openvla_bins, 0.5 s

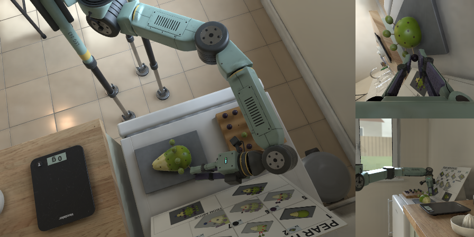R 62 159 771, -76 25 60, 64 45 62, 16. Base. Camera 1699, -6 -32 -94

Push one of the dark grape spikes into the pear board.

128 128 130 128 127 126 25 128 128 128
